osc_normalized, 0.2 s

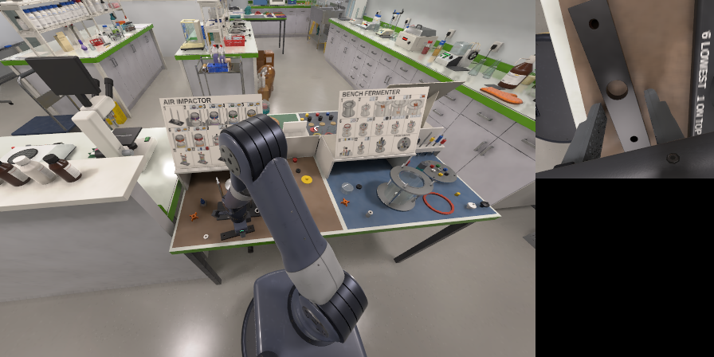R 371 221 16, 0 0 -100, 98 18 0, 42. Base. Head -6 49. Camera 18 146 751, 65 -7 -75, -11 -99 0

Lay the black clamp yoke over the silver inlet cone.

[0.002, 0.003, -0.011, 0.000, 0.000, 0.000, 0.24, 0.000, 0.000, 0.000, 0.000, 0.000]
